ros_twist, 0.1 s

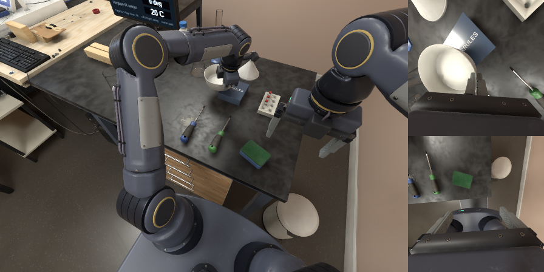R 319 -61 255, 0 0 -100, 0 -100 0, 110. L 592 214 97, 19 14 -97, -77 -59 -24, 3. Camera 36 32 594, 49 25 -83, 45 -89 0

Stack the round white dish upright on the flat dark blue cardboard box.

right_twist: {linear: {x: 0.001, y: -0.005, z: 0.000}, angular: {x: 0.00, y: 0.00, z: 0.00}}
right_gripper: {position: 0.110}
left_twist: {linear: {x: 0.066, y: -0.139, z: -0.082}, angular: {x: 0.03, y: -0.01, z: -0.38}}
left_gripper: {position: 0.000}
